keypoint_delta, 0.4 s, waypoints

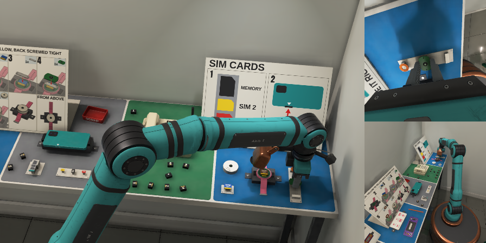R 393 1287 1082, 0 100 0, -10 0 -99, 25. Camera 1312, 1 69 72, 100 -2 0

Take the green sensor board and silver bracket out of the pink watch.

R500501500501501515498501485
